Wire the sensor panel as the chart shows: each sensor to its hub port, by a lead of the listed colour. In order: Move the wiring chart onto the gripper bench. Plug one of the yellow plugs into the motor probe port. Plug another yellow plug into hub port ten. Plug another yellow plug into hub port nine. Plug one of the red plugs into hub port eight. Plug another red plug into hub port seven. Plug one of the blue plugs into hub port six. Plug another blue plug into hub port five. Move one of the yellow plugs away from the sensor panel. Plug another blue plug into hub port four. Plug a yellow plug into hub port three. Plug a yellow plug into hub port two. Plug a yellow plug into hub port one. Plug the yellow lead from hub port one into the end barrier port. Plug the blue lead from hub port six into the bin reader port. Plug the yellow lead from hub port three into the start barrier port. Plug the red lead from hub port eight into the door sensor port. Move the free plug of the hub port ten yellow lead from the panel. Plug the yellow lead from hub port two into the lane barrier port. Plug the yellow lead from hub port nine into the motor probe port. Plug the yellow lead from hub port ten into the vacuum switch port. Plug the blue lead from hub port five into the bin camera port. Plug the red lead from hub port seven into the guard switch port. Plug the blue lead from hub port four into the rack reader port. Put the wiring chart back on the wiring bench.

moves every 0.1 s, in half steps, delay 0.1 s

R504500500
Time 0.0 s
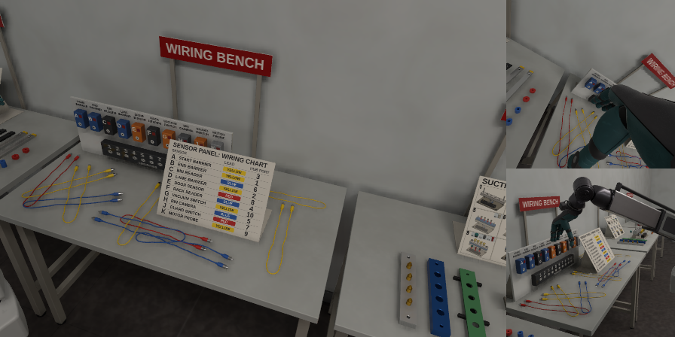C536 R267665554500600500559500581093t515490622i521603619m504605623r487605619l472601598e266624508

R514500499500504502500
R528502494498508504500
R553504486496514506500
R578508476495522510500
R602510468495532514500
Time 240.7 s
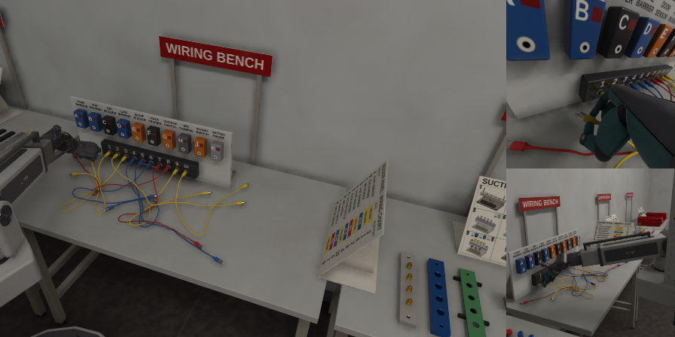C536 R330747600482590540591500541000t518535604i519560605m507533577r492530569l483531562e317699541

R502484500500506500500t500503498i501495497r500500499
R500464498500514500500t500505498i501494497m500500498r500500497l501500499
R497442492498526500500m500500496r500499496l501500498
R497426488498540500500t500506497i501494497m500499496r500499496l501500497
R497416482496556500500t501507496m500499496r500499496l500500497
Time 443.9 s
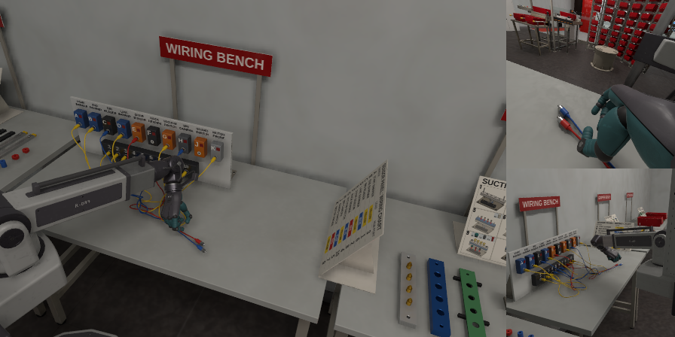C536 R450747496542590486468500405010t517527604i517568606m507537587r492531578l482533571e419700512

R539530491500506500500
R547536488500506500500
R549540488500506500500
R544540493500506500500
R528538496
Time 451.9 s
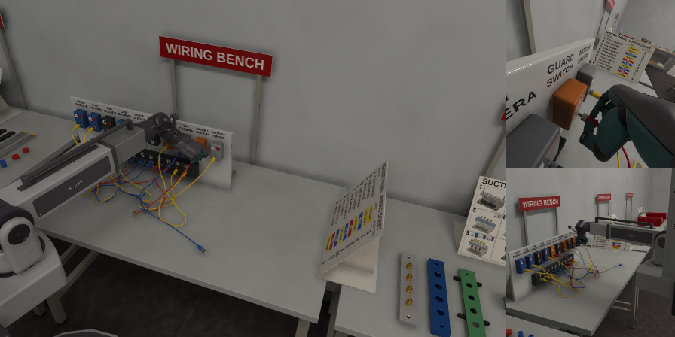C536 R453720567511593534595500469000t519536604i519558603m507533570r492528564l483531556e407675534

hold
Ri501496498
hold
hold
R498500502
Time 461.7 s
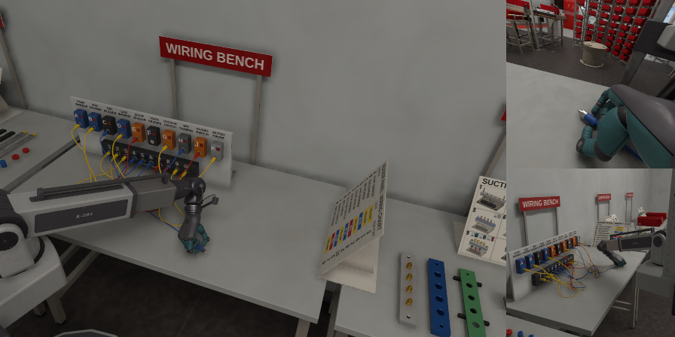C536 R465762483539590479453500412010t518527604i518568604m506536587r492531578l482532570e437713505

Ri500496500
Rt499502500i500496500
Ri500496500
Rt499502501i500496500
R500502500t499503501i500496500
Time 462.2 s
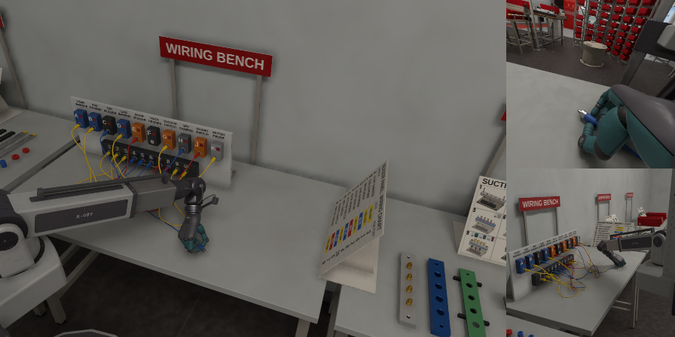C536 R465763484539590479453500412001t518532603i519561604m506536587r492531578l482532570e437713505

R500498500t499500500i500499500
R502492500t500502498i501498498m500499497r500499497l501500498
R502482502t500504497i501496497m500498496r500499496l502499496
R500470504t500502499i500498499m500498496r500499496
R500462502m500498496r500499496l501499496
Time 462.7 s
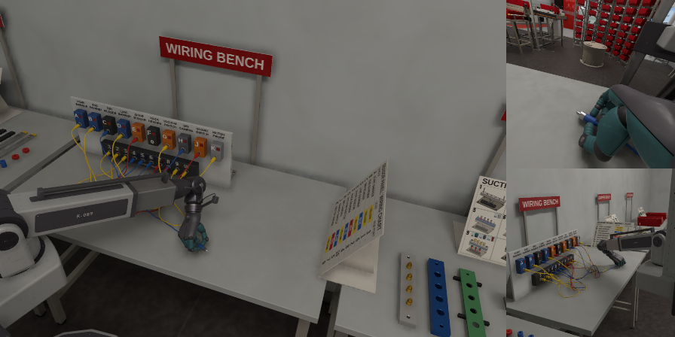C536 R465761484539590479453500412000t518534603i519559603m506535584r492531576l482532568e437711505

R500452502m500498496r500499496l501500497
R502448500t500501500m500499496r500499496
R500454500r500500496
R500468498
R500486500
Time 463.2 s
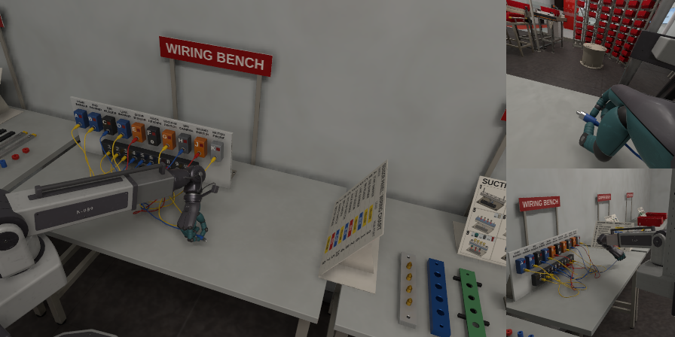C536 R465748484539590479453500412000t518534604i519560604m507533579r492530571l483531564e437701505

hold
R502500502
hold
R498492502500498500500t500503498i501495497m500500498r500500498l501500500
R492480507500492500500m500500497r500499496l501500498
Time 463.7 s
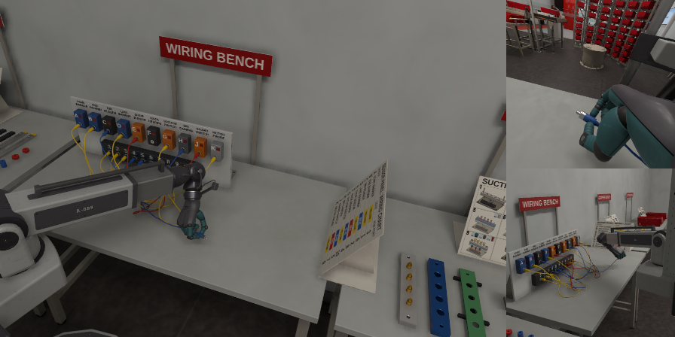C536 R465746484539590479453500412000t518534604i519560604m507533578r492530571l483531563e437699505

R487462515500484500500t500504498i501494497m500499496l501500497
R480446522500478500500m500499496r499499496l501500497
R474434526500472500500m500499496r499499496l500500497
R470430528500468500500t501504498i501493497m500500496r500500496
R466428533498466500500t501505497i502492496
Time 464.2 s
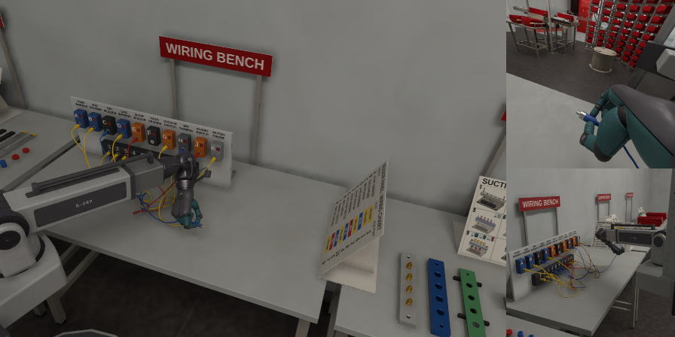C536 R461735488542590486468500405000t518535604i519559604m507532573r492529567l483531559e427689506

R461432539498466500500t501507497i502491495r500500497l501500499
R459436545500466500500t501508496i502490494m500500499
R458444553500466502500t501509495
R458450557500468502500i502489493
R456454558500468502500
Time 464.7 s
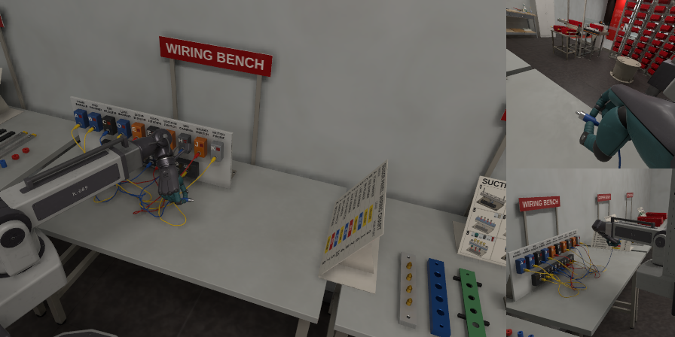C536 R450717499544590499499500400000t518536604i519559604m507533570r492528564l483531557e409675508

R454458558500466502500
R453462562500466502500
R453466566500466500500
R451468568500464500500
R449472566502462500500
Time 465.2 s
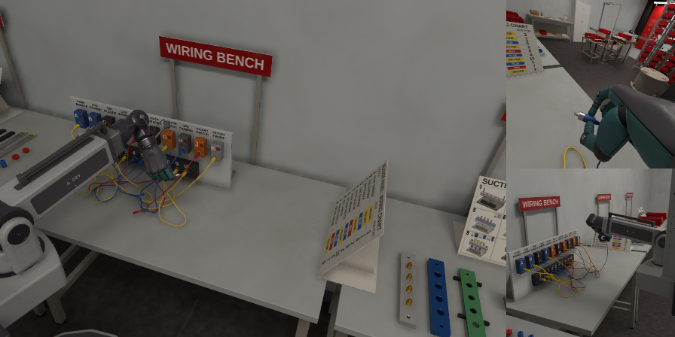C536 R437706516541590512529499404000t518536604i522558604m507533570r492528564l483531557e393666514

R447480566502462502500
R447488564500462502500t503509494
R447492564500460502500
R445498566500460502500
R445508568498460502500
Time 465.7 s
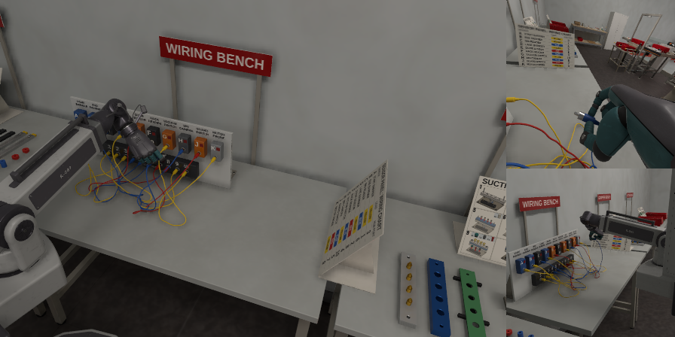C536 R422700534534591525561499421000t519536604i523558604m507533570r492528564l483531557e377661518

R449520566496462504500
R453530562496464506500
R455538560494466506500
R457546560492468507500
R460552559492470507500
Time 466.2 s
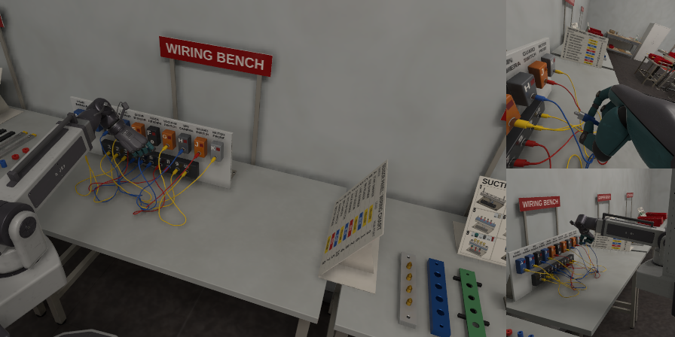C536 R407706551521593530584499445000t519536604i523558604m507533570r492528564l483531557e365665524

R462554557492470507500
R472548554494476504500
R488538551496484504500
R501526542498492504500
R508512531500496502500t503510493
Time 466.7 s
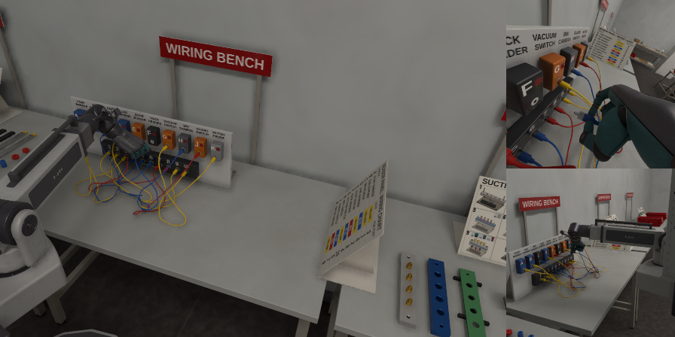C536 R397719566511595528594499466000t519536604i523558604m507533570r492528564l483531557e361674534

R510504519t503508494i498491494m500500499
R507500510t501505496i497494496
Rt500503497i499495497
Ri501496498
hold
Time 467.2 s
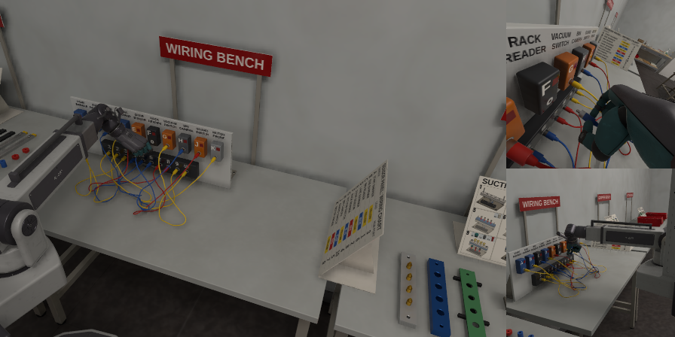C536 R398720571510596528595500468000t520536604i519559604m507533570r492528564l483531557e362675538

R505500508t499503498
R506500522
R506500532
R505500534
R505500536
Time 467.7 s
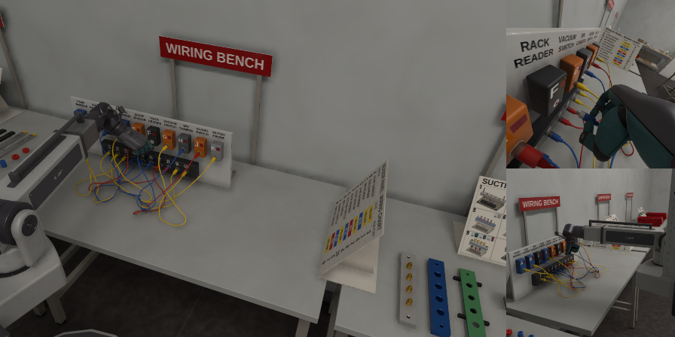C536 R398720575510596528595500468000t519536604i519560605m507532570r492528564l483531557e362675542

R509498535
R510498527
R509498517
R507500510
R507500508
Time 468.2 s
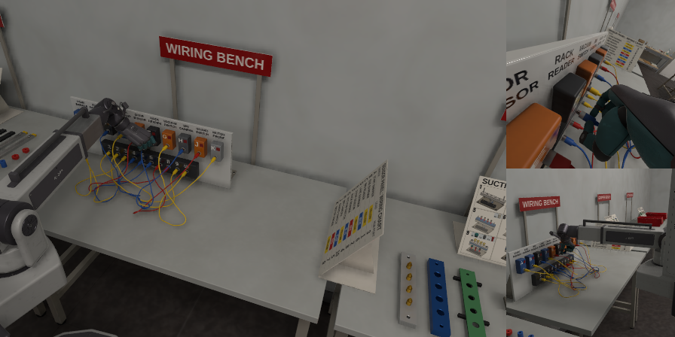C536 R400720583510596528595500468000t519536604i519560605m507532570r492528564l483531557e364674550

R506502506
R504502506i501494497m500500501
R504504504i501493496
Rt501504498
Rt501505497i502491495
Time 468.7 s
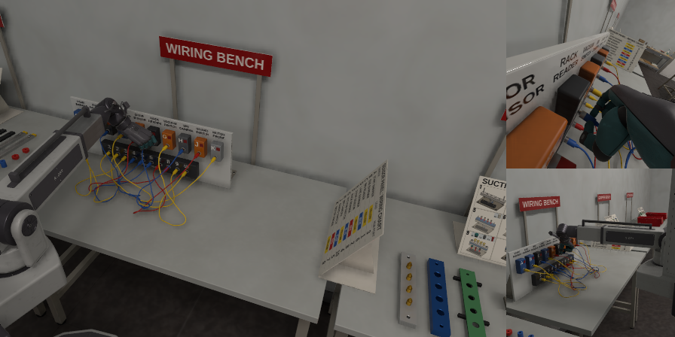C536 R400721584510595528595500468000t519536603i519560604m507532570r492528564l483531557e364675551

Rt501507497
Rt501508496i502490494
R502500504t501509495i502489493
R505498508m500500499
R505498508
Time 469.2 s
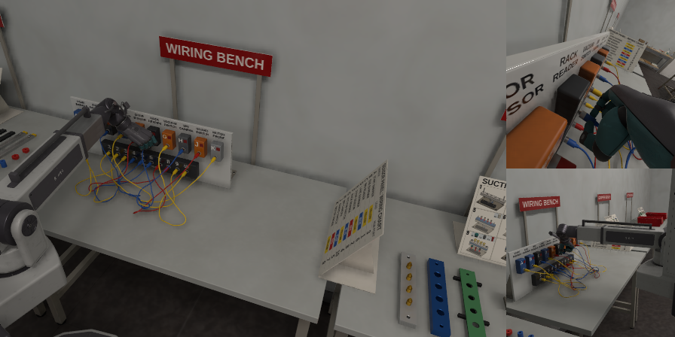C536 R400721584510595528595500468000t519536603i519559604m507532570r492528564l483531557e364675551

hold
hold
R504502506t502513492i503485490m500500501
R505502508t503515491i504484489
R505502512t503516490i504483488
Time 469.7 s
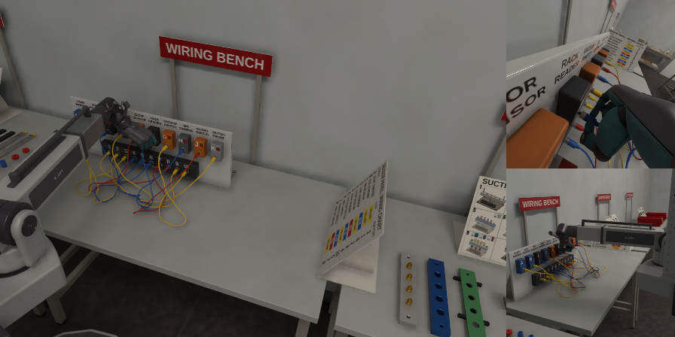C536 R401720585510595528595500467000t518536603i519559604m507532570r492528564l483531557e364675552

R505502516
R505502518t503517490i504484489
R506502520
Rt502517489
R503504512
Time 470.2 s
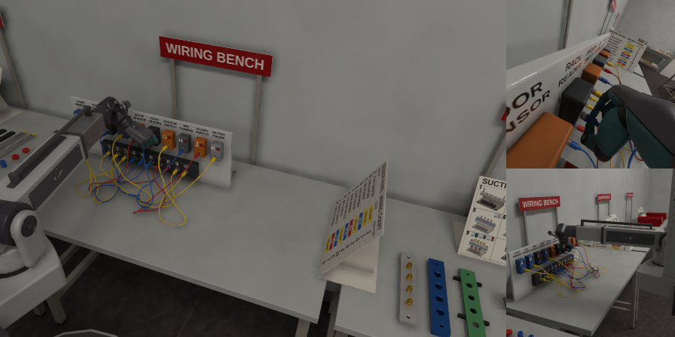C536 R401720586510595528594500467000t517537604i519558603m507532570r492528564l483531557e365675554

hold
hold
R498504506
R496504502
R496504502
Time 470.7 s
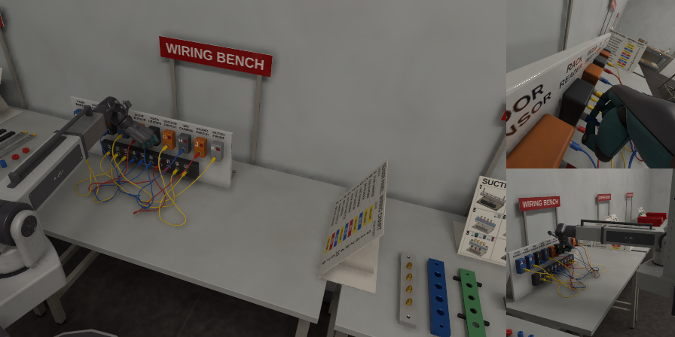C536 R402720586510595529594500467000t516537604i519558603m507532570r492528564l483531557e365675554

Rt503513493i503487492
R498504502t501504498i501496498r500500499
Rt499500500i500501500r500500499l499500500
Rt499499500r499500500l499500500
Rr499500500l501500500
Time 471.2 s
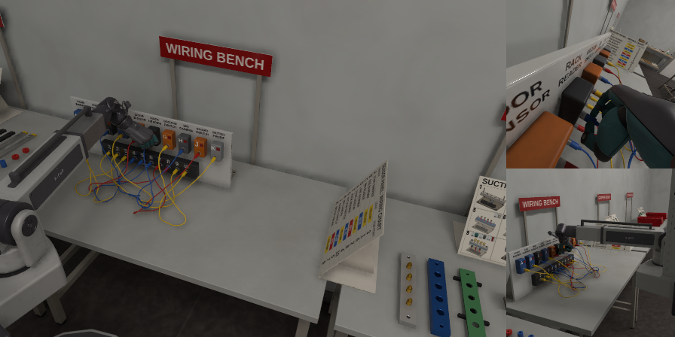C536 R401720586510595528595500467000t517537604i519560603m507532570r492528564l483531557e365675553

Rt500498501i500499500r500500501l501500500
Rt500496500i500501500r501500500
Rt499492499i499506501m500500504r500500503l500500502
Rt500492501i498509502m500500507r500499505l500500508
R502502502t501495501i498508502m500502511r499502509l500500506
Rt501499500i499504501m500502506r499501506l500501509
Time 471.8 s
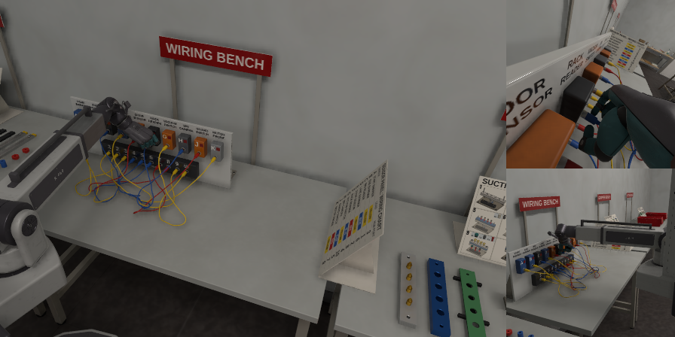C536 R401721586510595528595500468005t516529604i518566604m507532574r492528567l482531559e365675553

Rt501500499i500499500m499503509r499501504l500501505
Rm500501503r500501503l500501504
Rm500501503r500501503
Rm500501503l500501502
Rr500501502l500501502
R502498496r500501502l500501502
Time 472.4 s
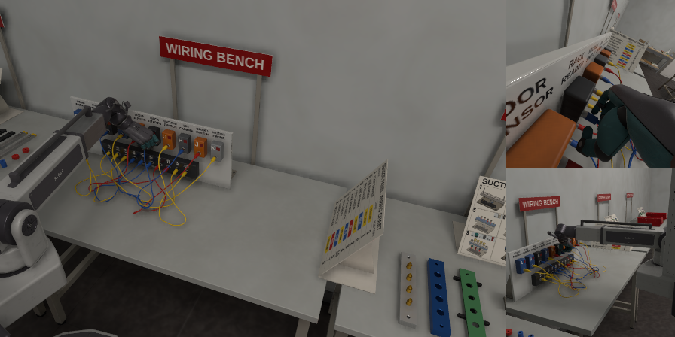C536 R401721586510596528595500468010t517527604i517568605m507535584r492530576l482532567e365675553

R499492488m500501501
R494484478l500500502
R489476467
R485470459
R473466458502500500500
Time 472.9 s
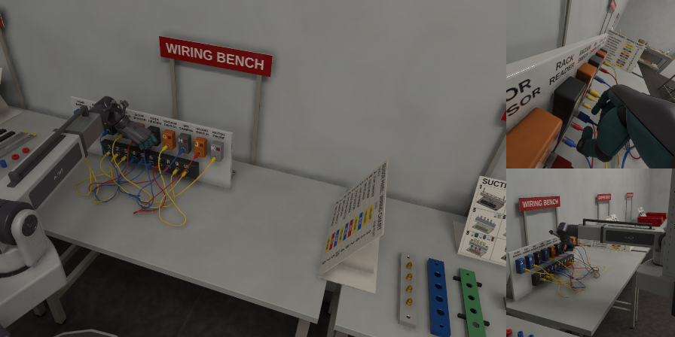C536 R399718582510595528595500468010t517527604i517568605m507536587r492531578l482532570e363672549

R455464467504500498500
R425468490510502495500
R399474512516502495500
R381476523518500495500
R376476526519500492500
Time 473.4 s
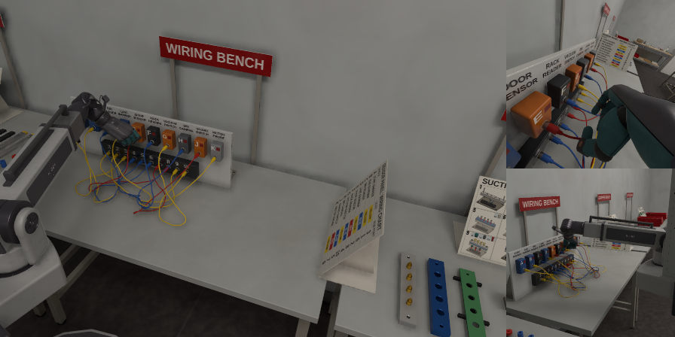C536 R383709577513593535594499467010t517527604i517568605m507536587r492531578l482532570e348667540

R380478527520500494500
R390480529518498495500
R408482525516498497500
R427486520514498497500
R451490514510498499500
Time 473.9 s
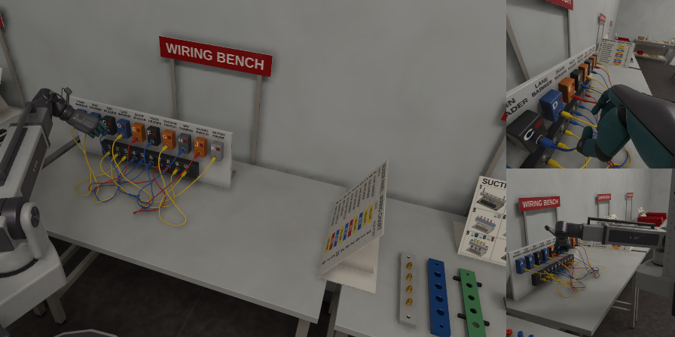C536 R352703584518585550594499467010t517527604i517568605m507536587r492531578l482532570e321666541

R469496508506500500500
R486498505
hold
hold
R502500500
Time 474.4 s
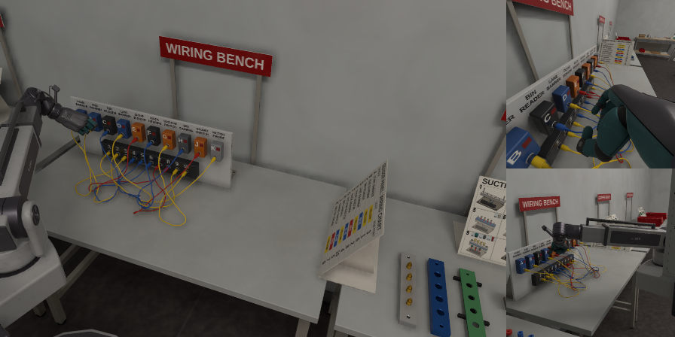C536 R344701586519582554594499467010t517527604i517568605m507536587r492531578l482532570e313665541

hold
Rt500498503i500504505m499502503r500500501
Rt502488512i498515513m498512519r499504514l500501506
Rt501476517i500526514m497539534r497523535l496513524
Rt497470514i502527509m498560532r495556541l492540534
Rt497474506i505521501m498551518r496560528l490560523
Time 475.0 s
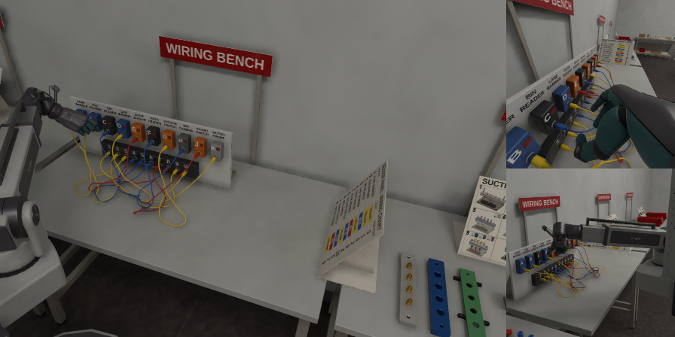C536 R344701586519582554595499467047t519511619i516588620m503558614r489542603l480538586e313665541

Rt498485501m501533503r499552507l492552507
Rt500493500m501515499r501524498l498533494
Rr501512497l500514495
Rt499499500r500505499
B501497500
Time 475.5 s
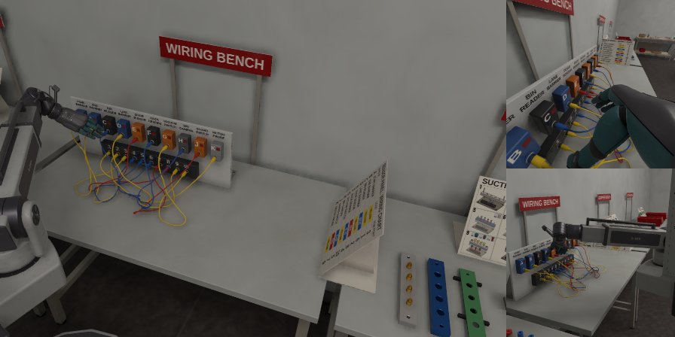C536 R344701586519582554595499467093t516490622i521603619m504605623r488603620l471600599e313665541

Rl500501499 B502492500
B503485500
B504478500
B505472500
B506466500
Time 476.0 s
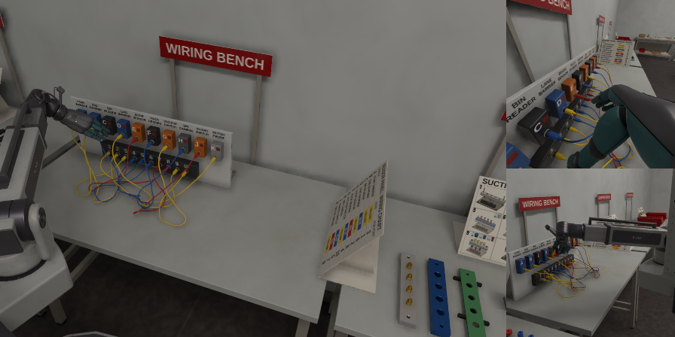C536 R351701583519582554595499467093t515490622i521603619m504605623r487606620l471601598e319665538

B507461500
B508455500
B510450500
B511446500
R504500502 B511442500
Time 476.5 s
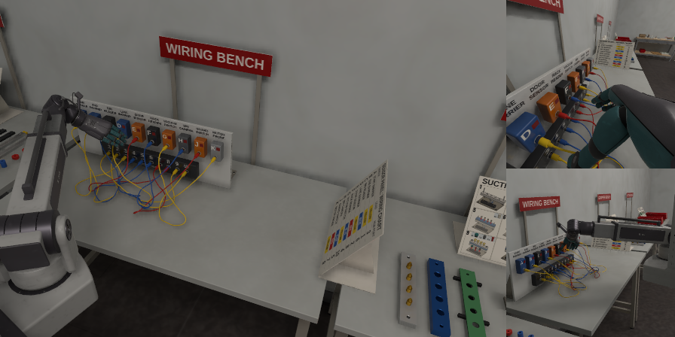C536 R372701573519582554595500467093t515490622i521603619m504605623r487606620l471601598e340665529

B511437501
B512434501
B513432500
B514430500
B514428500
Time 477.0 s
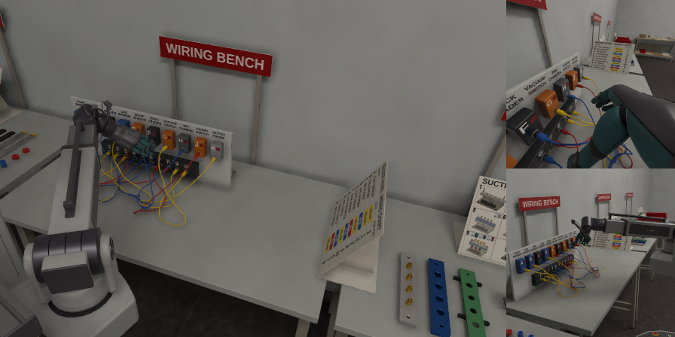C536 R404701558519582554595499467093t515490622i521603619m504605623r487606620l471601598e371665514

B514427500
B514426500
B513427500
B513428500
B513429501
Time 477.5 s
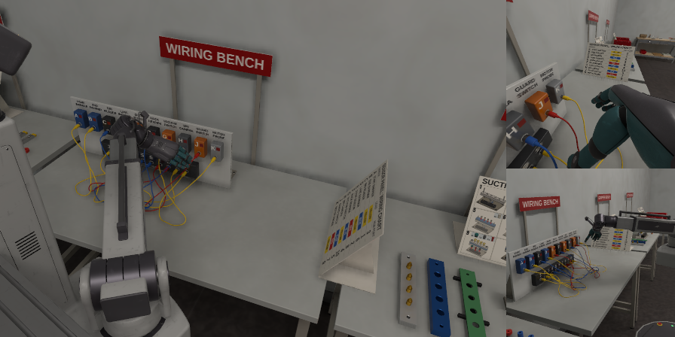C536 R440701541519582554595500468093t515490622i521603619m504605623r487606620l471601598e407665498

B513432501
B513434500
B512437500
B511440500
B510445500
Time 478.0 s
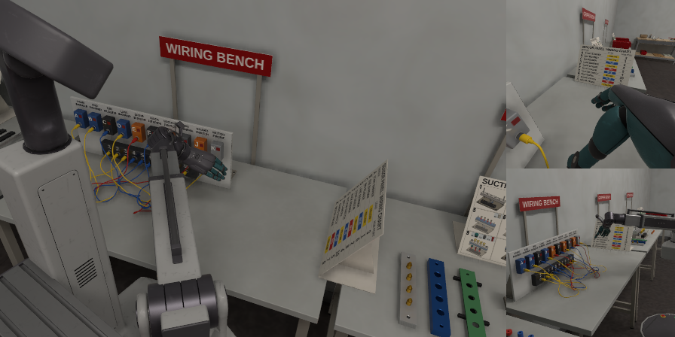C536 R473701526519582554595500468093t515490622i521603619m504605623r487606620l471601598e440665483

B510450500
B509454500
B508459500
B506465500
B505471500
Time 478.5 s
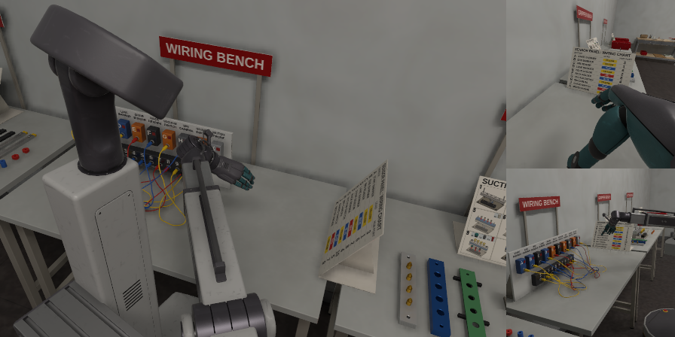C536 R496701516519582554595500468093t515490622i521603619m504605623r487606620l471601598e464665472

B504477500
B504483500
B502490500
hold
hold
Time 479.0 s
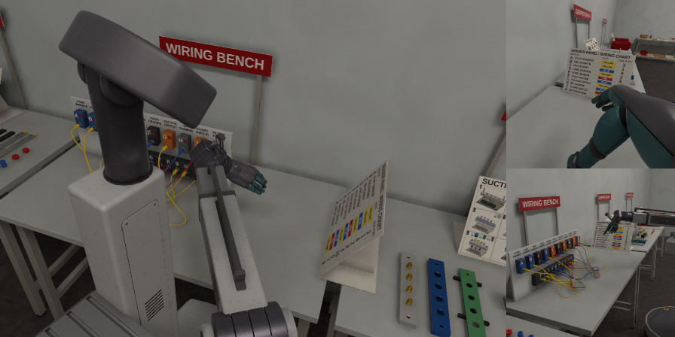C536 R505701512519582554595500468093t515490622i521603619m504605623r487606620l471601598e475665467

hold
hold
R508498499t500501500
R518496499498500502500t500504500i500497501m500496500r500496500l500498501
R534492497498502506500t500508500i500494502m500493500r500493500l501495503
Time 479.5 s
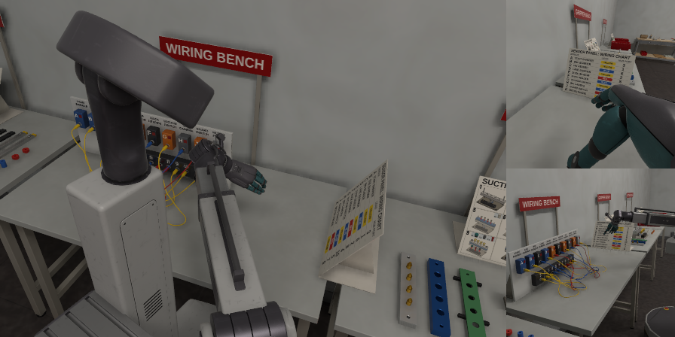C536 R505701512519582554595500468093t515491622i521603619m504605623r487605620l471601598e475665467

R562486493497504510500t500510500i500491503m500490500r500490499l501493504
R586480491497506514500t500511500i500490503m500489500r500490499l500494503
R607472488497506518500t500511500i500489502m500489500r500490500l500493503
R621466485495506518500t500511500i500489501m500489500r500490500l500492503
R629464482497506518500t500508500m500494500r500495500
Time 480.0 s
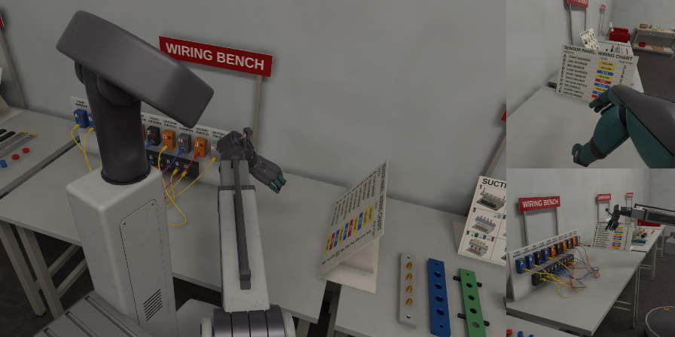C536 R526696509510585551593510464069t515506622i521589623m504590623r487591620l472592603e492658467

R631466480500504520500t500506500i500498501m500499500r500495500l500495502
R633468480502502520500t499495500i500498500m500499500r500499500l500502499
R635468481501502518500t499497500i500497500m500496500r500496500l501500500
R637468483503502518500t499500500i500497500l500497501
R639468483505500518500t500503500l500496501
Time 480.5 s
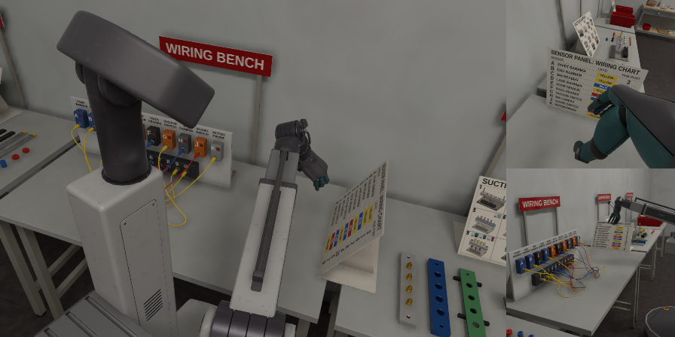C536 R560687505496586551588527462060t515508622i521582623m504584623r487584619l472588605e527646464

R639470479507500515500t500505500l500496501
R638474475509498515500t501510499i500494500m500497499
R636476473511496513500t500501500i500501500m500500499l500499500
R634476473511496513500t500501500i500501500m500499500
R628474474511496513500t500497500m500501500
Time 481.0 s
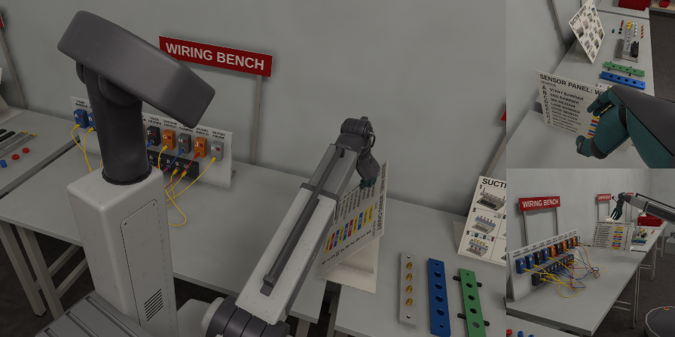C536 R596680499481580557584543467050t515516622i521580623m504581622r487583619l472583606e565638458

R620478473511496511500t500499500
R604500472509496507500
R584526473
R555542484502500500500
R530548494
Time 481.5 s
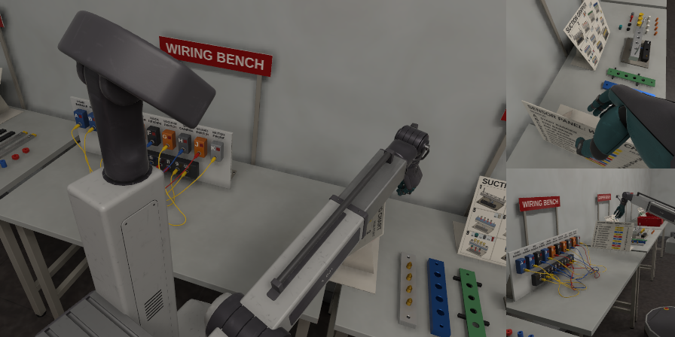C536 R623680493473574561581552473052t515514622i521581623m504581623r487582619l472583606e595636450

R510542499
R500530502
R498516502
hold
hold
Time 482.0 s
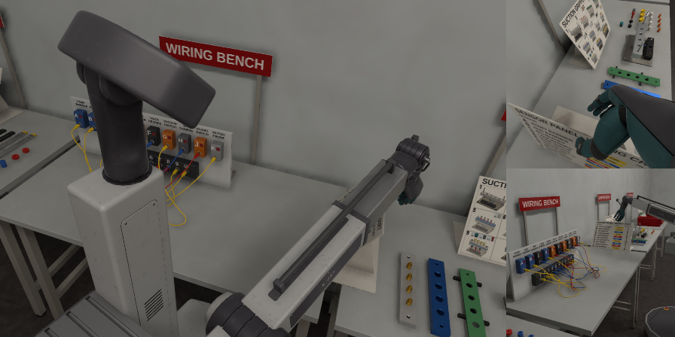C536 R625688493473574562581552473052t515514622i521581623m504581623r487582619l472583606e597644449

hold
R494510506t500503500i500499500m500497500r500497500l500502500
R489524511t500504500i500498500m500496500r500496500l500501500
R483536513r500496500
R479544512i500498500l500497501
R477544510l500496501
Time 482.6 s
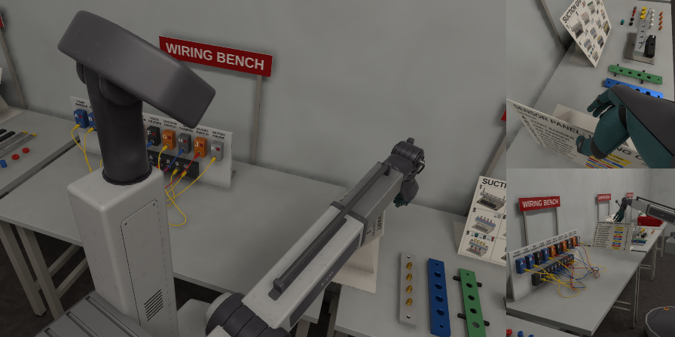C536 R623692494473574562581552473047t515517622i521580623m504578623r487579619l472584606e595648451

R479540510t500502500i500497500m500498500r500498500l500495501
R487528507t500505500i500494500m500495500r500495500l500493501
R492520505t500508500i500491500r500495500l501491501
Rt500503500m500496500r500495500l500492501
Rt500504500i500494500m500496500r500495500
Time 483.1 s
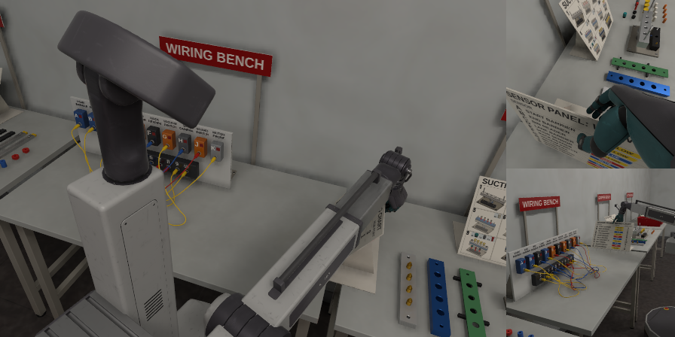C536 R618701497473574562581552473037t515522622i521574623m504574623r487574620l472575607e591656452

R500500500t500504500i500495500m500496501r500495500l500496500
Ri500493500m500496501r500495500l500497500
Rt500505500i500492499m500495500r500495500
R502500500t500505500i500493499m500494500r500495500l500496500
Rt500505500i500495499m500494500r500495500l500495500
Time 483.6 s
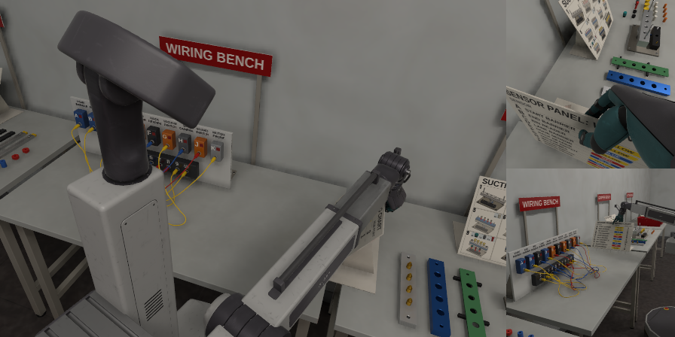C536 R617702497473574562581552473023t515527622i521563623m504568623r488567620l472568608e590656452

Rt500505500i500495499m500494500r500495500l500494500
Rt500505500m500494500r500495500l500494500
Rt500505500m500494500r500495500l501494500
Rt499505500i500496499m500494500r500495500l501493499
Rt499500500m500494500r500495500l500494499
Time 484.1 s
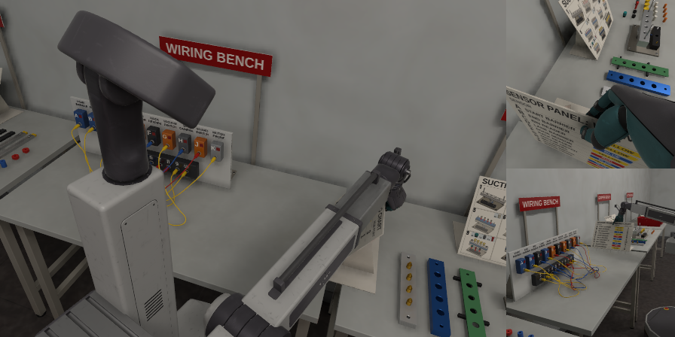C536 R617702497473574562581552473007t516535622i521556621m504558623r488559620l472560608e590656452

Rt500502499i500499500m500497499r500494500l500495499
Rt501510496i500498499r500494500l500497499
Rt502521491i500492497m500496497l500498500
Rt504531484i499486494m500493496r501495498
Rt504531483i499486494m500492496r501493497
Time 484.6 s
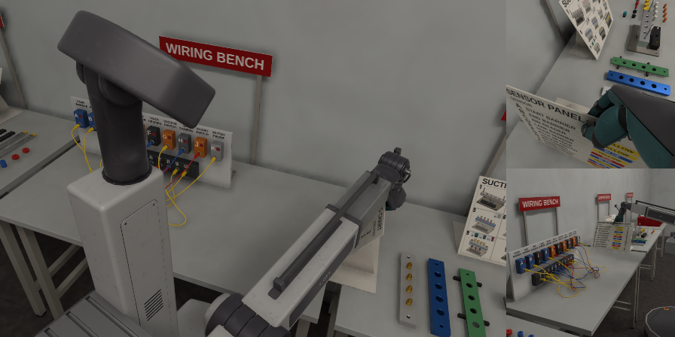C536 R617702497473574562581552473000t515538621i521552620m504553622r487552620l472553607e590656452

Rr501492497l501498500
Ri501486494r501493497
Rl501498499
Rr502492497
Ri495487494r501493497l500499500
